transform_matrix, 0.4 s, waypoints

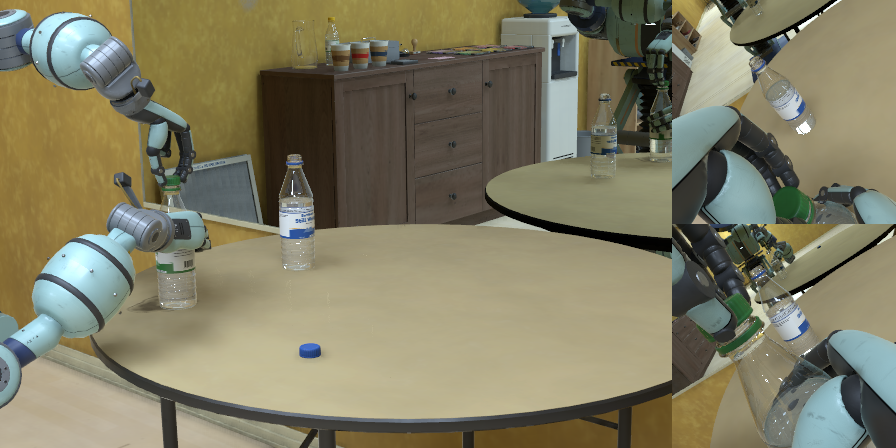R 458 -193 860, 34 85 -41, 93 -38 0, 34, tips 15 21 123, 21 69 124, 4 70 125, -12 79 121. L 450 -217 966, 1 0 -100, -99 -10 -1, 24, tips 16 -27 124, 24 -65 125, 6 -66 125, -11 -43 56. Camera -678 -1660 1294, 71 67 -22, 68 -73 -3
right matrix: 0.157 0.926 0.345 0.458 0.375 -0.379 0.846 -0.193 0.914 -0.003 -0.406 0.860; gripper: 0.034; thumb: 0.015 0.021 0.123; index: 0.021 0.069 0.124; middle: 0.004 0.070 0.125; ring: -0.012 0.079 0.121
left matrix: 0.100 -0.995 0.006 0.450 -0.995 -0.100 -0.002 -0.217 0.003 -0.006 -1.000 0.966; gripper: 0.024; thumb: 0.016 -0.027 0.124; index: 0.024 -0.065 0.125; middle: 0.006 -0.066 0.125; ring: -0.011 -0.043 0.056

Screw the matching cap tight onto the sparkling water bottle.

right matrix: 0.153 0.925 0.347 0.458 0.374 -0.379 0.846 -0.193 0.915 0.000 -0.404 0.856; gripper: 0.019; thumb: 0.015 0.043 0.118; index: 0.021 0.055 0.121; middle: 0.005 0.061 0.121; ring: -0.012 0.073 0.120
left matrix: -0.488 -0.873 0.004 0.451 -0.873 0.488 -0.004 -0.216 0.002 -0.006 -1.000 0.966; gripper: 0.009; thumb: 0.018 -0.055 0.114; index: 0.021 -0.051 0.120; middle: 0.006 -0.051 0.119
